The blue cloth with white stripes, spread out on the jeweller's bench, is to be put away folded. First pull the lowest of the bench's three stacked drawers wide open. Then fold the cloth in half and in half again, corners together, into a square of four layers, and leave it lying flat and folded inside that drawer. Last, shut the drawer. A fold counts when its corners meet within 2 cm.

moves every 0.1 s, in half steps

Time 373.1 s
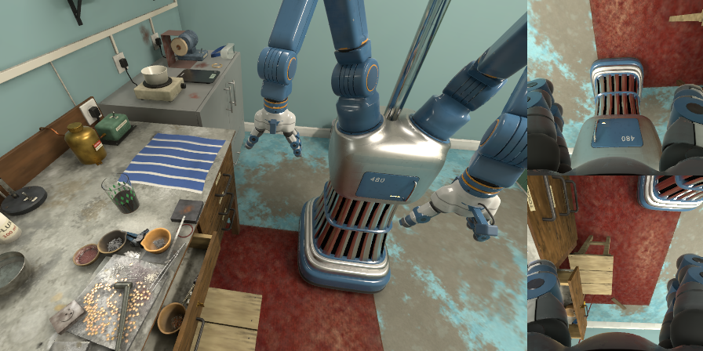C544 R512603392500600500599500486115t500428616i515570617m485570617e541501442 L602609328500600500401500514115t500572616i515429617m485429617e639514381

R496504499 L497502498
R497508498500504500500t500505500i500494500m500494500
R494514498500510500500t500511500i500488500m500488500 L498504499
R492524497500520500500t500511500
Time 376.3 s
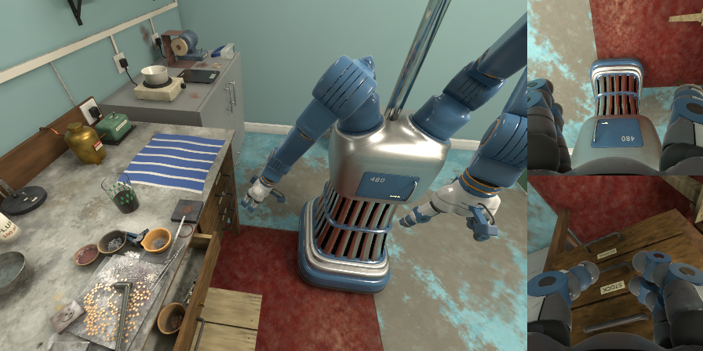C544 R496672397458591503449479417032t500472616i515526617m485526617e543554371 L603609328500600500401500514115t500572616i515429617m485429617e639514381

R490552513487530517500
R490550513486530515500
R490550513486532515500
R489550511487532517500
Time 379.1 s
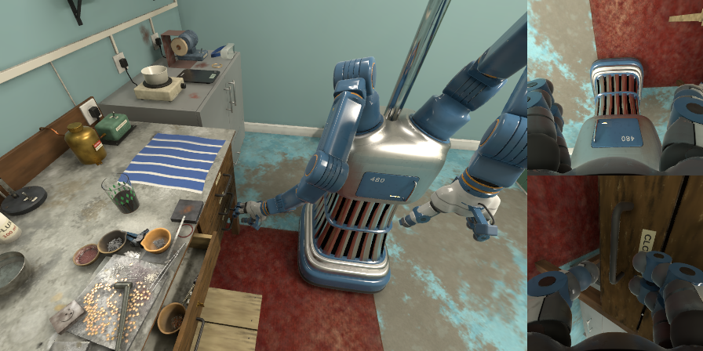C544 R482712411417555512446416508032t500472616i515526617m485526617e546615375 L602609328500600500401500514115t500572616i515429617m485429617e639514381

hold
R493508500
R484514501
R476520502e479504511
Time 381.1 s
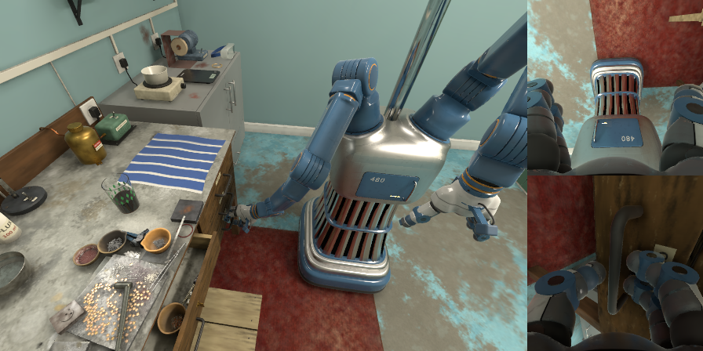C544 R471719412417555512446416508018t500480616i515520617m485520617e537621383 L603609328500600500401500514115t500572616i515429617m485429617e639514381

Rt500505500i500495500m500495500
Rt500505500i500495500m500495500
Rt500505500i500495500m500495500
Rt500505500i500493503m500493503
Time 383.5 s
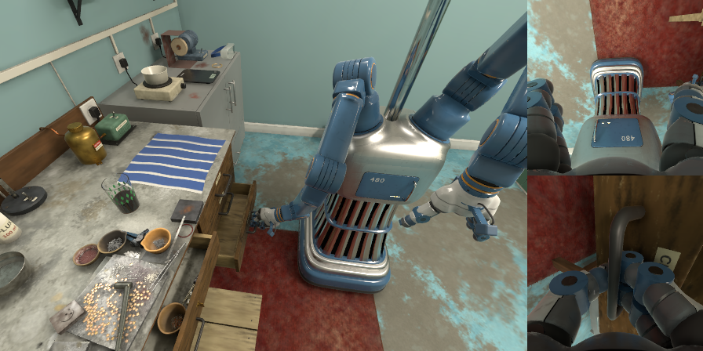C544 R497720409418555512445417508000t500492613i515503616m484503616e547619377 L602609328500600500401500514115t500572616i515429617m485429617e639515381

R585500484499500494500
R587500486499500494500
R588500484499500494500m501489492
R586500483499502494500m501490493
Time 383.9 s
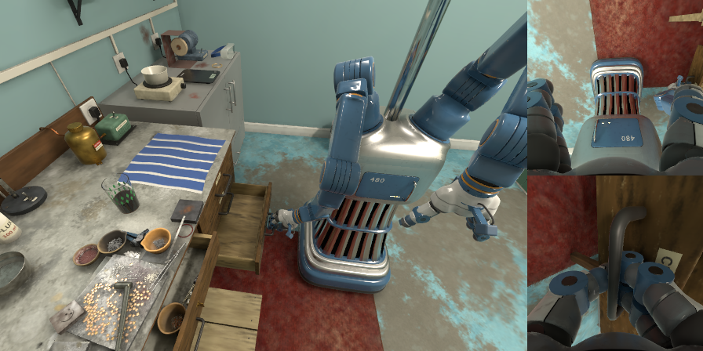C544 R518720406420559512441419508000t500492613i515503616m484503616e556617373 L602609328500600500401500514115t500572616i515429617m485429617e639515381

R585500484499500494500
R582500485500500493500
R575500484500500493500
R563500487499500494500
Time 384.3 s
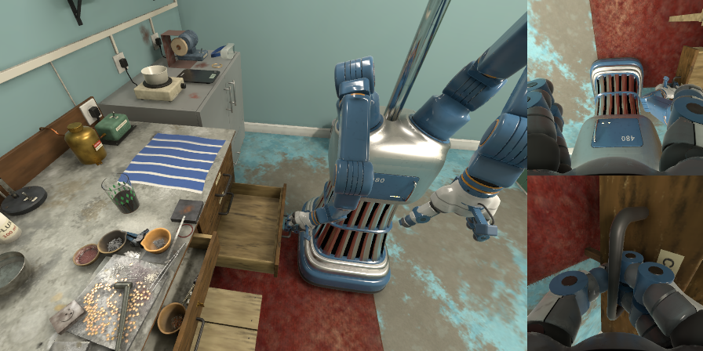C544 R535720403423563511438422508000t500492613i515503616m484503616e564616371 L602609328500600500401500514115t500572616i515429617m485429617e639515381

R551500489498502496500
R534498491498502496500
R522498491
R509498494
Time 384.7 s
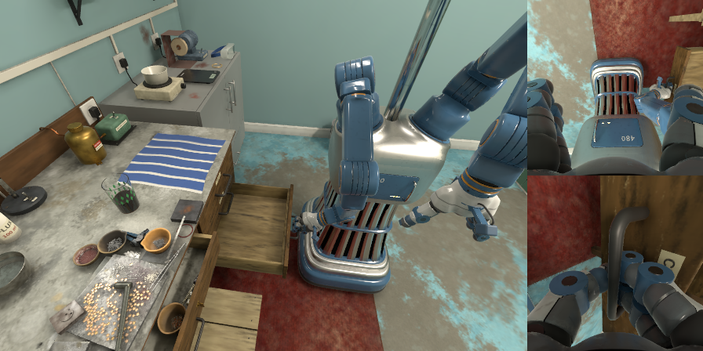C544 R542720402424564511436423509000t500492613i515503616m484503616e567615370 L602609328500600500401500514115t500572616i515429617m485429617e639515381

R504498495m502490493
hold
Ri499490493
hold
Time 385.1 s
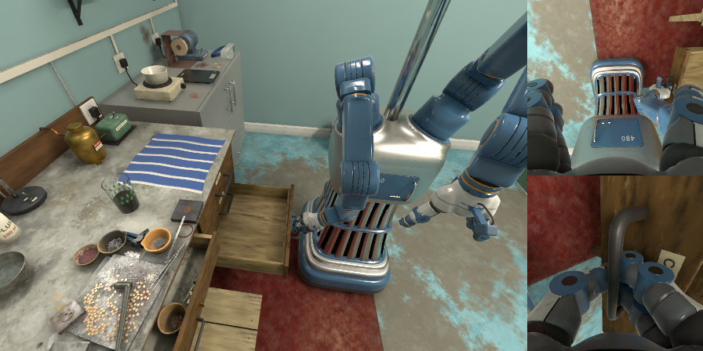C544 R542720402424564511437423509000t500492613i515503616m485503616e567615370 L602609328500600500401500514115t500572616i515429617m485429617e639514381

Le491494511
Le474492521
Le470494523
Le470496523
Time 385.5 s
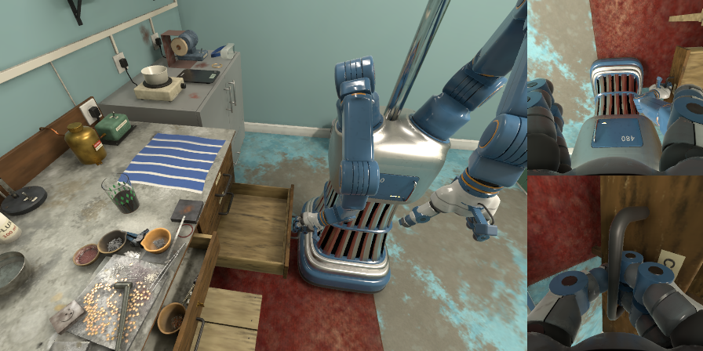C544 R542720402424564511436423509000t500492613i515503616m485503616e567615370 L602609328500600500401500514115t500572616i515429617m485429617e633514385

Le469500521
Rt500517485 Le469502521
Le466504522
Rt500511492i499494496m501494496 L497502498500502500500t500497500i500505500m500505500e471506518
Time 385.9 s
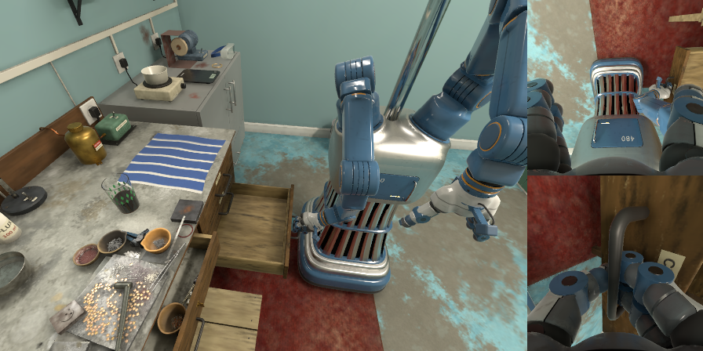C544 R542720402424564511436423509000t500492613i515503616m485503616e567615370 L602609328500600500401500514115t500572616i515429617m485429617e623515390

Rt500502498i500499499m500499499 L491504498500508497500t500490500i500510500m500510500
R501498496t500499500i500502498m500502498 L484506498498516496500t500488500i500512500m500512500
R501496496t500499499i500505499m500504499 L474506498496526495500t500489499i500511499m500511499
R501496496t500499499i500504498m500504498 L467506497496534492500t500490499i500511499m500511499
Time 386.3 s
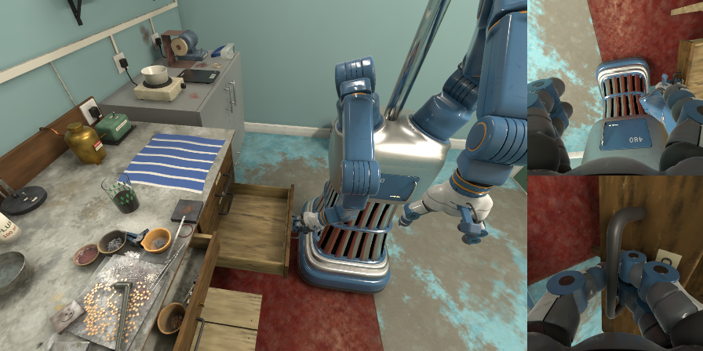C544 R542720402424564511437423509000t500489614i516505615m484505615e568615370 L599610328502600498403502526098t500561616i515441618m485441618e619517392

R504498495t500499499i500505500m500505500 L464506498496536492500t500489500i500511500m500511500
Rt500494499i500512501m500512501 L464506498496536492500t500488500i500511500m500511500
R504498498t500486500i500515501m501518502 L464506498496536492500t500494500i500505500m500505500
R504496498500500497500t500479499i500523502m501524501 L464506498496536495500t500499500i500501500m500501500
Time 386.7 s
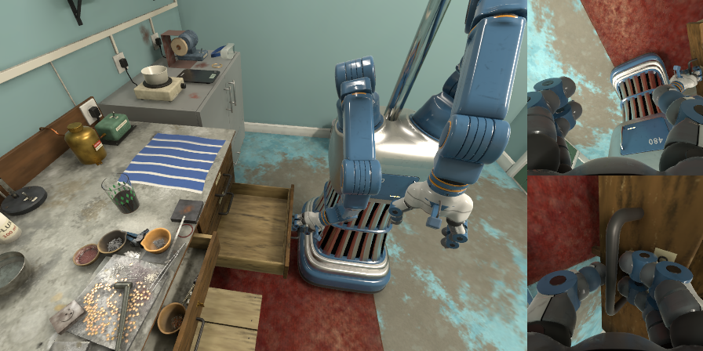C544 R543719402424564511436423509014t500480615i516515615m485517616e568614369 L591610328508599493417510555075t500550616i515452617m485452617e615520393

R505492496499500494500t500474498i500522502m500522501 L464508498496536495500t500497500i500503500m500503500
R507480498500500487500t500477500i500524502m500521501 L464508498496536492500t500490500i500508500m500508500
R504462498497500478500t500480501i499529500m500528501 L461506498496538492500t500499500i500501500m500501500
R501446498495500471500t500482502i499533499m500535498 L460506500493536492500t500496500i500504500m500504500
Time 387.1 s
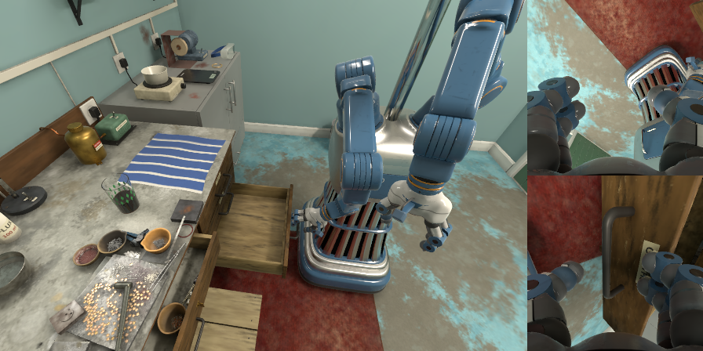C544 R545712401433574510427432511062t500455615i515539617m485539617e565606366 L583611328510599487437516576067t500545616i515456617m485456617e612523393

R493436500496500466500t500482501i499537495m500537495 L459506501491534496500t500502500i500499500m500499500
R480430503497502465500t500486501i500530495m500527496 L455506503490536497500i500499500m500499500
R468430506496502469500t500491500i500510499m500508500 L452508504488536496500
R452432506497500478500i500497502m500497503 L450508507486534495500
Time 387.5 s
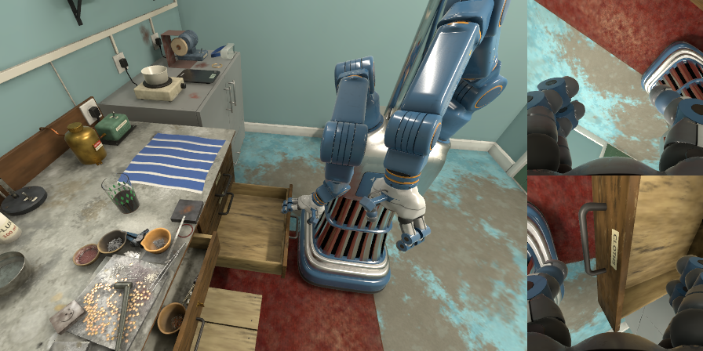C544 R540695402452588507413452513106t500439616i515568615m485567615e548584365 L573612329509597476460525588069t500546616i515455617m485455617e608524396

R434434507498500486500m500493503 L450506507485534496500
R423434509499500492500 L451506505487534497500
R418434508500500493500i500496501 L452508504487534497500
R417436507499500494500 L451508505487536497500
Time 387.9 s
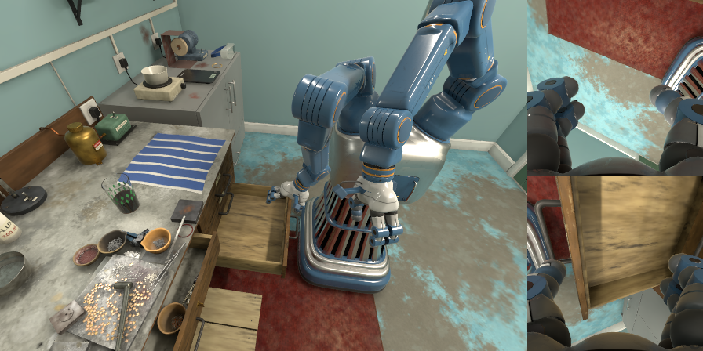C544 R526682404458590506410457513101t500438616i515562617m485562617e532563374 L564613331504594466482534592069t500547616i515455617m485455617e604526401

R418436508499502494500 L451506505487536497500
R420436509499502494500 L450506507487534497500
R420434509499500494500 L449508511487534497500
R425432513 L447510517484534501500
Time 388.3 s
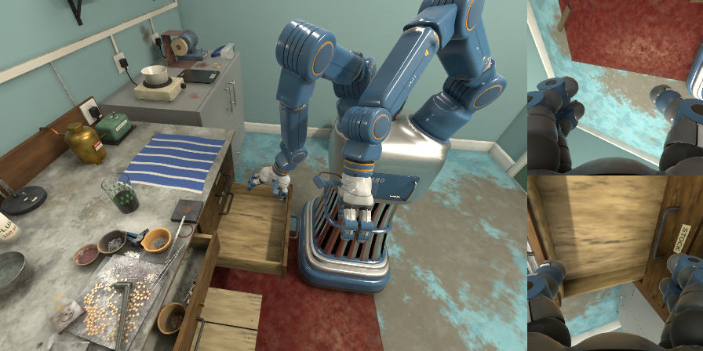C544 R506664406462592505409462514100t500438616i515561617m485561617e524542388 L552614334494589455511545589069t500547616i515455617m485455617e601527404

R438428518 L443510525485534503500
R449426524 L444510530485534506500
R454424528 L442510533486532509500
R455424529502500501500 L440512535486532509500
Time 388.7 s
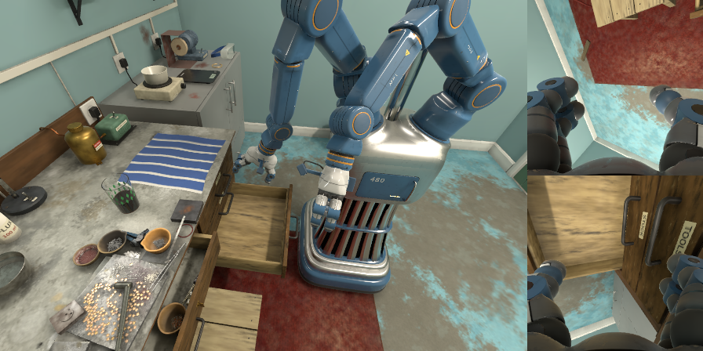C544 R496649412462592505409462514100t500438616i515561617m485561617e526524402 L541616340479584449528555579069t500547616i515455617m485455617e598528411

R457424530500500503500 L439512534486534509500
R456426532500500503500 L442512533486534509500
R456432534 L442510533486534509500
R458444538502502504500 L440512532487534507500
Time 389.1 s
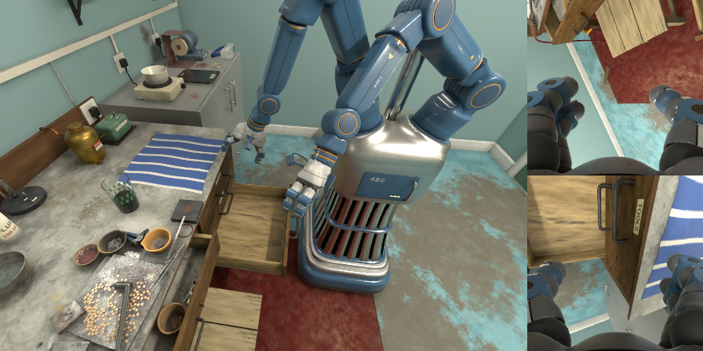C544 R486629420460592505409460513100t500438616i515561617m485561617e534510415 L527618349458575448544567560069t500547616i515455617m485455617e594530416

R459466547 L439512534487534507500
R459484557502500504500 L439512537486532509500
R459494564502500504500 L439512547489532511500
R460498565502500504500 L439510557489534514500
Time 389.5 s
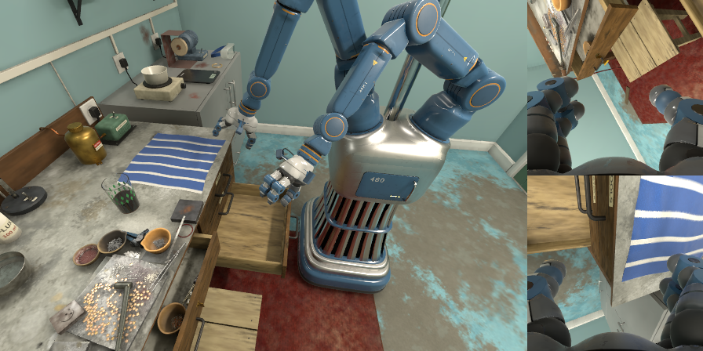C544 R478624433458590506411457513100t500438616i515561617m485561617e534507425 L514620359440566454551575541069t500547616i515455617m485455617e591535421

R463498565502500504500 L441510561492534517500
R463500565502500504500 L442512566495534516500
R461500564501500506500 L439512569495534516500
R464500560 L437510573495534516500
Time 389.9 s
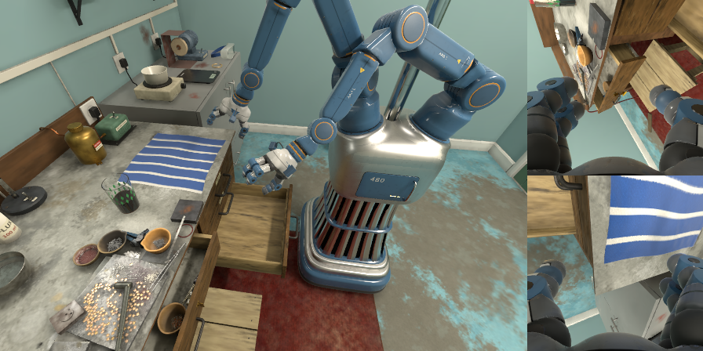C544 R471621447454589507412454513100t500438616i515561617m485561617e530507437 L501622375422555470550583524069t500547616i515455617m485455617e587540425

R471500548500500503500 L437510573497532518500
R481504531 L441512571497532518500e491520496
R489504514 L441512568494534518500e494518478
L440510565494534518500
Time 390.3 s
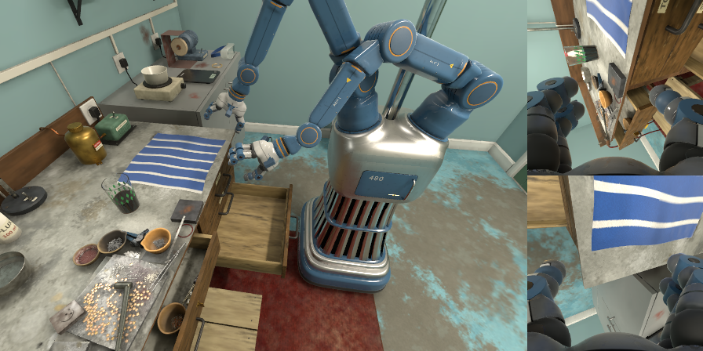C544 R468621454454588507413453513100t500438616i515561617m485561617e529507442 L489623390411544486543590510069t500547616i515455617m485455617e585547423

R500502490502500501500 L442510559497532518500e491530483
L452510546499530514500e493528480
L465508526500522513500e495522494
L477506517500514507500
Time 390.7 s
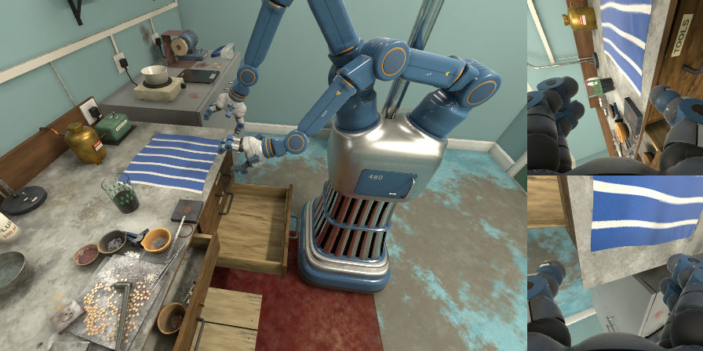C544 R468622454453588508413452513100t500438616i515561617m485561617e529507439 L478624403406533506533594498069t500547616i515455617m485455617e583555417

L487506513
L492504507500502500500
hold
R500500493
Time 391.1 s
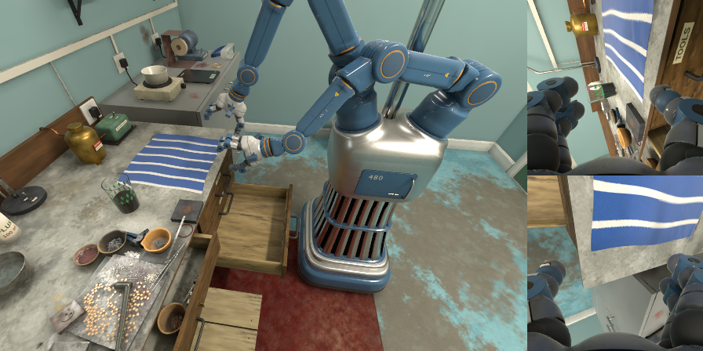C544 R467622454453588507413453513100t500438616i515561617m485561617e529507440 L477624405406533507533595497069t500547616i515455617m485455617e582557417

R503498490
hold
hold
hold
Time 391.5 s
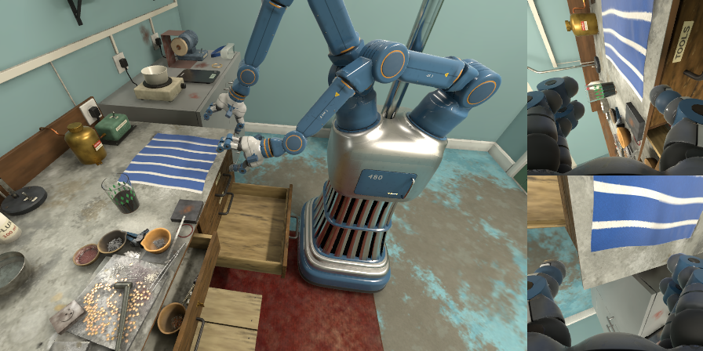C544 R468622454453588507413453513100t500438616i515561617m485561617e529507439 L478624404406533507533595498069t500547616i515455617m485455617e582557416

R503498490
L493504500
L491506496
R505496486
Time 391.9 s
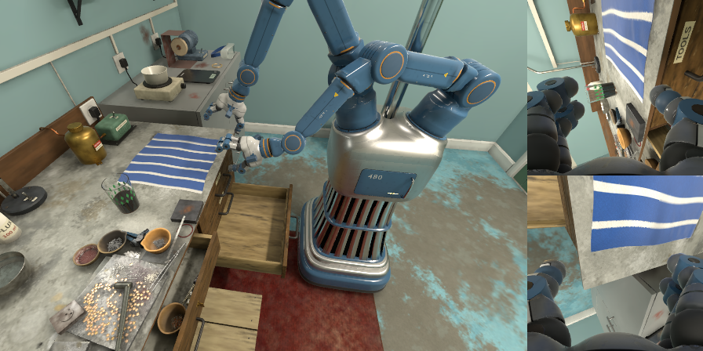C544 R468622454453588507413453513100t500438616i515561617m485561617e529507439 L477625404406533507533595498069t500547616i515455617m485455617e582557416

hold
hold
R504498488 L497506498
R504508488e512502527 L495516496e499500522
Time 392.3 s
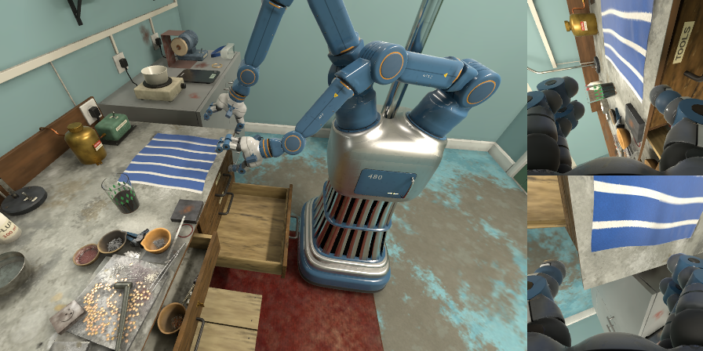C544 R468622454453588507413452513100t500438616i515561617m485561617e529507439 L477625404406533507533595498069t500547616i515455617m485455617e582557416

R503524490e514518528 L495530496e500514523
R503538490e512532527 L497544498e499528522
R503546490e506538525 L497552498e499534522
R503546490e503538522 L497554498e497536520
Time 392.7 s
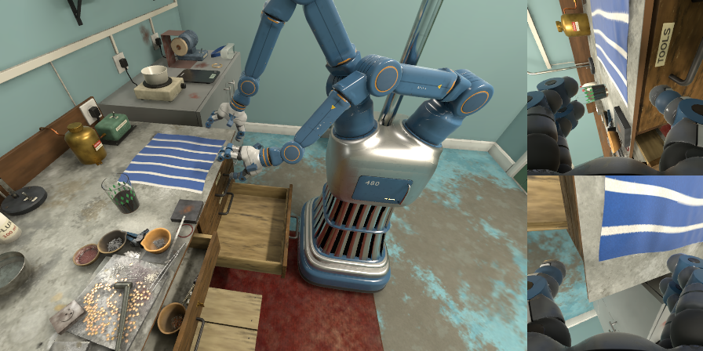C544 R468632454453588507413453513100t500438616i515561617m485561617e529515439 L477635404406533507533594498069t500547616i515455617m485455617e582566416

R503542490e506534522 L494548498e499532522
R503538487498500499500e510532523 L496542499e499528522
R503536490e512532524 L497542498e500526520
R503534490e513530525 L497540498e500526520
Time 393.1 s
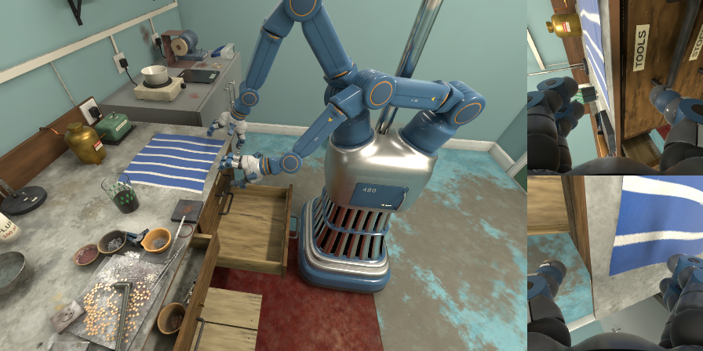C544 R468640454454588507413453513100t500438616i515561617m485561617e528525439 L477643404406533507533594498069t500547616i515455617m485455617e582575416

R504528488e519526525 L497532498e501520521
R506516489e519514525 L497520498e501506521
Re515500524
hold
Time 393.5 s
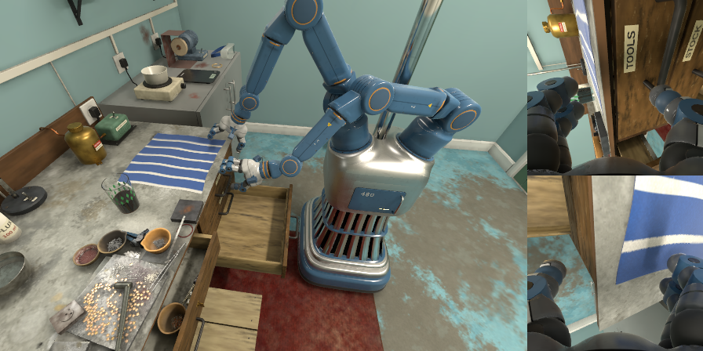C544 R468644454453588506413453513100t500438616i515561617m485561617e530530440 L477647404406533507533595498069t500547616i515455617m485455617e582580416

hold
hold
R509508484 L497504498
R512518481503502500500
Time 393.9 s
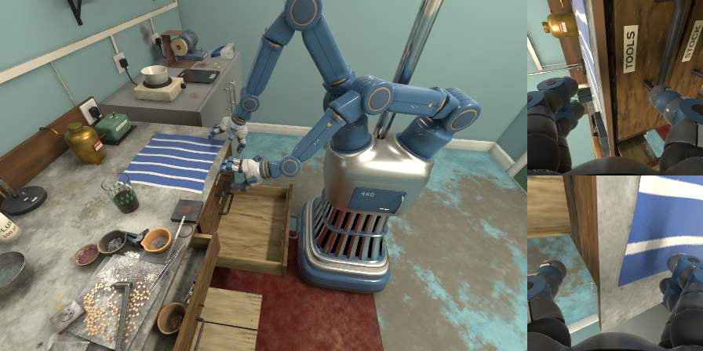C544 R468645453453588507413453513100t500438616i515561617m485561617e529530439 L477647404406533507533595498069t500547616i515455617m485455617e582580416

R511524483
R508524486
R508516493
R508508496
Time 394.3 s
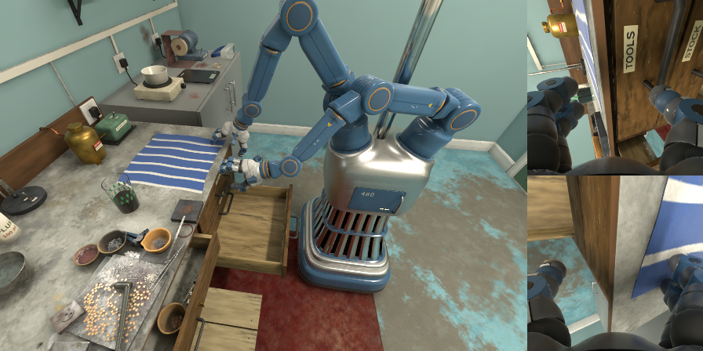C544 R470649452453588508413452513101t500438616i515562617m485562617e526532436 L477647404406533507533595498069t500547616i515455617m485455617e582580416

R516504505
R523504513m500498501
R529502517i500498501m500497501
R531502519i500497501
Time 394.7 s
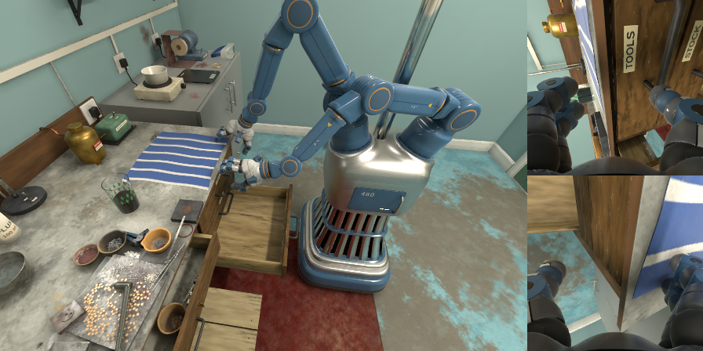C544 R474649457453588508413452513102t500438616i515563617m485563617e527531439 L477647404406533507533595498069t500547616i515455617m485455617e582580416

R531502516m499496501
R531502516i500496501
R529502517m499495501
R529504517i500496501
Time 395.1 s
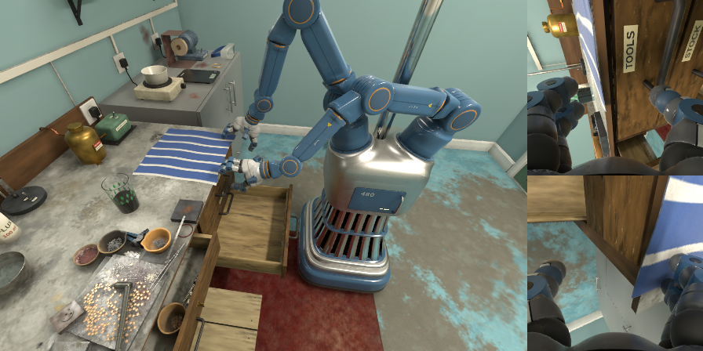C544 R480649463453588508413452513101t500438616i515562617m485562617e529530443 L477647404406533507533595498069t500547616i515455617m485455617e582580416

R529504517
R529504517500500497500i500496501m499495501
R526500515
R524498511
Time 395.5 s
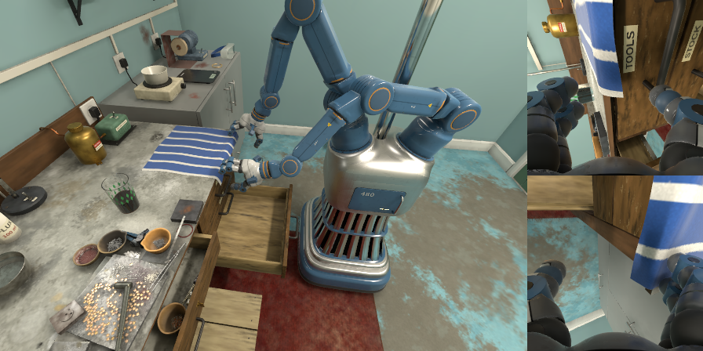C544 R485649468453588507413452513100t500438616i515561617m485561617e532528447 L477647404406533507533595498069t500547616i515455617m485455617e582580416

R516494502
R506492495
R502494491i500501500m500501500
R500498490500500500500m500502500
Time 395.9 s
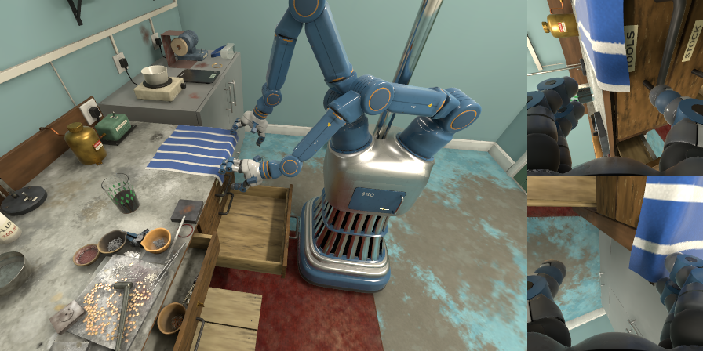C544 R488647469454588507413453513097t500438616i515559618m484558618e534527449 L477647404406533507533595498069t500547616i515455617m485455617e582580416

Ri500502500m501503500
hold
hold
hold
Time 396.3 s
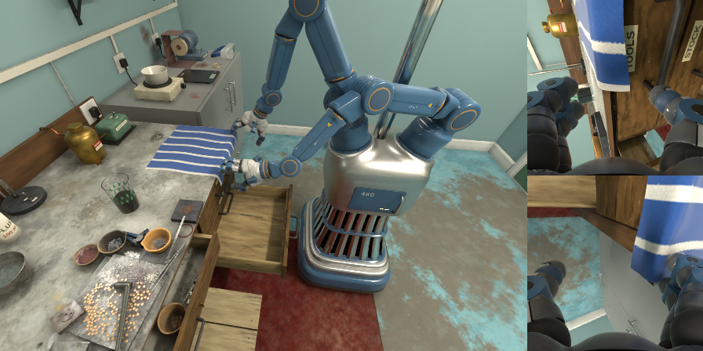C544 R488647469454588507413453513099t500438616i515560618m485560618e535527449 L477647404406533507533595498069t500547616i515455617m485455617e582580416

hold
hold
R500502490
hold
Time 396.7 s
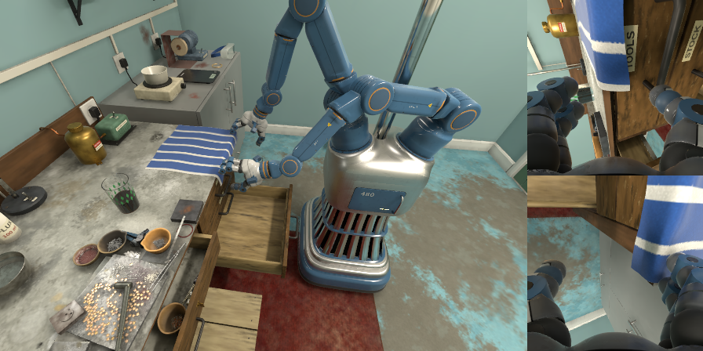C544 R488647469454588507413453513099t500438616i515560618m485560618e535527449 L477647404406533507533595498069t500547616i515455617m485455617e582580416

hold
hold
hold
R478506496501500511500t500502500i500499500m500499500 L486506502500506503500t500497500i500503500m500503500
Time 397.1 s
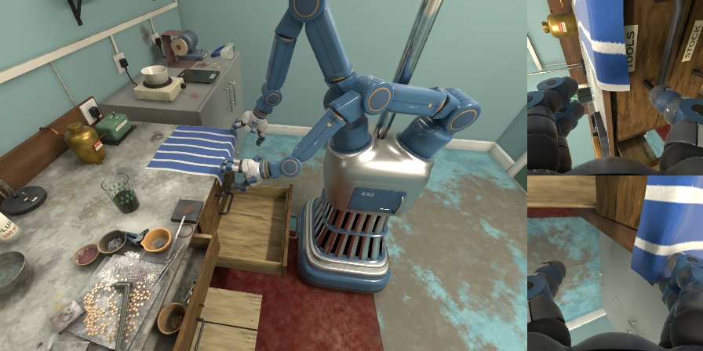C544 R487647469453588507413452513099t500438616i515560618m485560618e535527449 L477647404406532508532595497069t500547616i515455617m485455617e582580416

R456510499504500521500t500504500i500497500m500497500 L475510506499510504500t500495500i500505500m500505500
R447512500506502525500t500504500 L470512507500512503500
R450510502505500526500t500504500i500497500m500497500e452534496 L468510508502512504500t500495500i500505500m500505500
R458506503505500526500t500504500i500497500m500497500 L471508505501512506500t500495500i500505500m500505500
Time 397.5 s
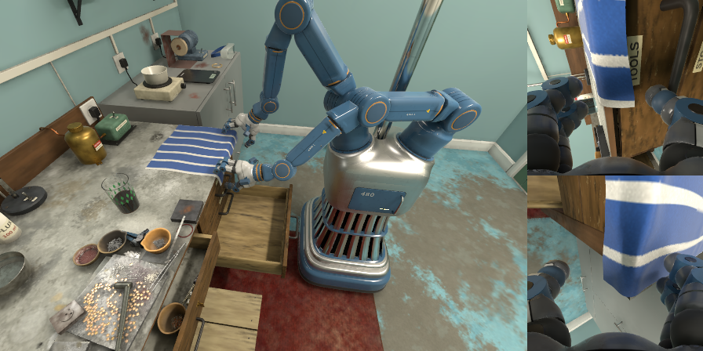C544 R476649470437577510424436511093t500442616i515557618m485557618e525533445 L471649406406529516529596495060t500542616i515459617m485459617e581588413

R462502504505500524500t500504500i500497500m500497500 L472508507501512506500t500495500i500505500m500505500
R462502501503500515500t500504500i500497500m500497500 L471508505502512504500t500495500i500505500m500505500
R462504501t500504500i500497500m500497500 L473508502502510501500t500495500i500505500m500505500
R476500499t500504500i500497500m500497500 L484504498500508500500t500494500i500505500m500505500
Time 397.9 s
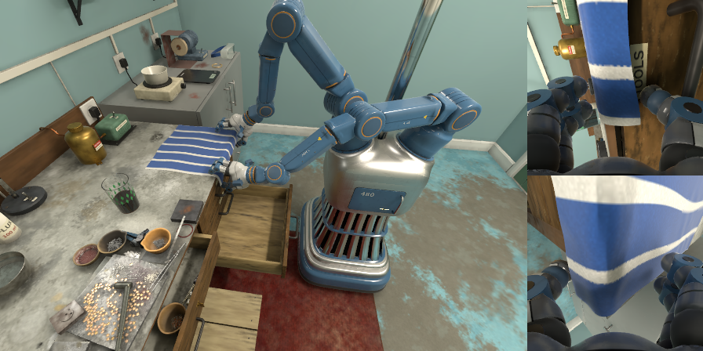C544 R468649471430571511430429510085t500447616i515554618m485554618e519537443 L466650408407527524526596493049t500536616i515464617m485464617e581598411

R494492498t500504500i500496500m500496500 L492496497t500494500i500505500m500505500
R502488497t500505500 L495494496500504500500t500494500i500505500m500505500
R504488495i500496500m500496500 L495494496500504500500t500494500i500505500m500505500
R505488494t500505500i500496500m500496500 L496494495500504500500t500494500i500505500m500505500
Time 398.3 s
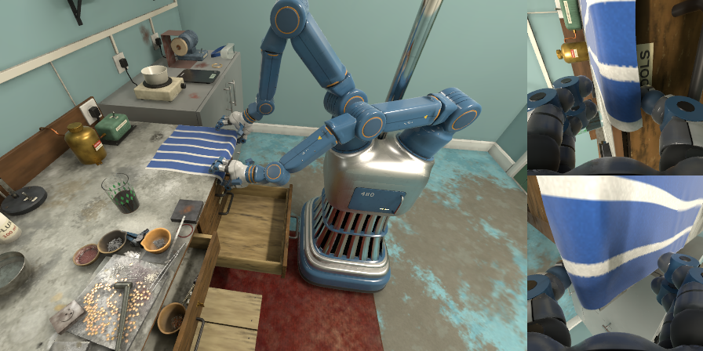C544 R469646471430571511430429510077t500451616i515551618m485551618e522535444 L466648408408527527526596492038t500530616i515469618m485469618e581598411

R508488493t500505500i500496500 L499490494500504500500t500494500i500505500m500505500
R509488494t500505500i500496500m500496500 L502488494500504500500t500494500i500505500m500505500
R509488494t500505500i500496500m500496500 L501490496500504500500t500494500i500505500m500505500
R508488493500500497500t500505500i500496500m500496500 L501492496501504498500t500494500i500505500m500505500
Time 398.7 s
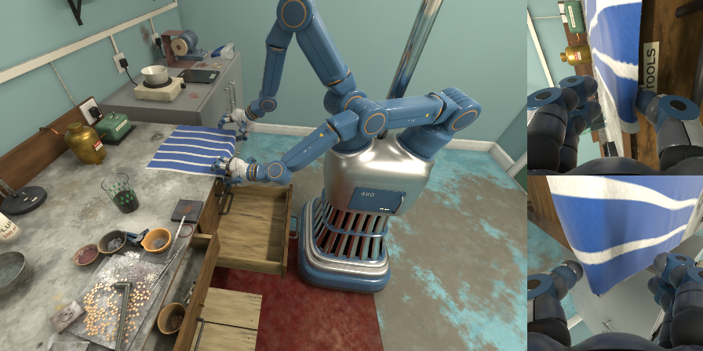C544 R472643471430571511430430510068t500456616i515547618m485547618e526532445 L468645407409527530526596491027t500524616i515474618m485474618e581595410

R506490495t500505500i500496500m500496500 L498492496501504498500t500494500i500506500m500506500
R505494494500500497500t500505500i500496500m500496500 L498496496500504500500t500494500i500506500m500506500
R502494494500500497500t500505500i500495500m500495500 L495500496500504500500t500494500i500506500m500506500
R502496494500500497500t500505500i500495500m500495500 L495500496500504500500t500494500i500506500m500506500
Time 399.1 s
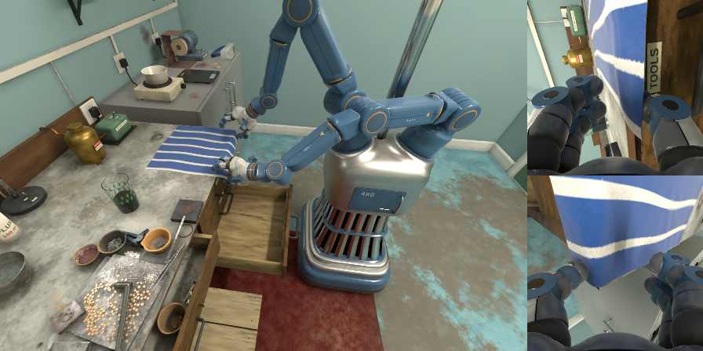C544 R473641471432573510428431511059t500462616i515543618m485543618e530529447 L469644407410528532526596490016t500518617i515480618m485480618e582594409

R502498494500500497500t500505500i500495500m500495500 L495500496t500499499i500506499m500506499
R502500494501500496500t500506500i500495500m500495500 L495500496500502500500i500506500m500506500
R502502494t500506500i500494500m500494500 L495502496i500507502m500507502
R502504494500500497500t500506500i500494500m500494500 L496506495i500507503m500507503
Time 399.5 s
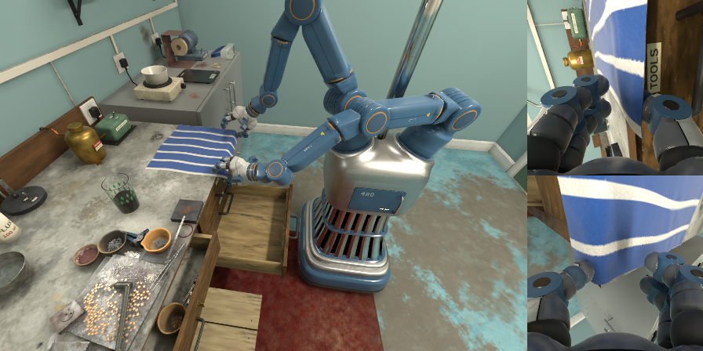C544 R474641471434574510426433511048t500468616i515537618m485538618e532528447 L469643407410528534526596490011t500519617i515485620m485485620e582594409

R503506492t500506500i500494500m500494500 Li500508501m500508501
R503506492500500497500t500506500i500494500m500494500 L496506495i500508498m500508498
Rt500506500i500494500m500494500
R502504494500502497500t500506500i500494500m500494500 Li500505498m500505498
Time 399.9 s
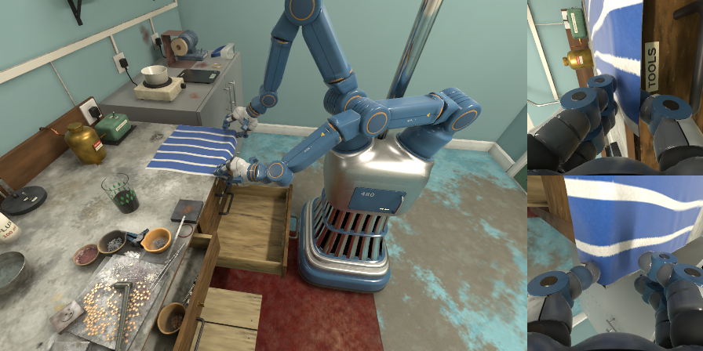C544 R475641470435576510425435511035t500474616i515531618m485531618e532528447 L469644407410528533526596490002t500518616i515494619m485494619e582594409

Rt500506500i500494500m500494500 Li500503499m500503499
R502504494501500498500t500506500i500494500m500494500 Lt500498499
R503504492t500506499i500494499m500494499 Lt500494498i500504498m500504498
R503504492t500506499i500493499m500493499 Lt500491497i500506497m500506497
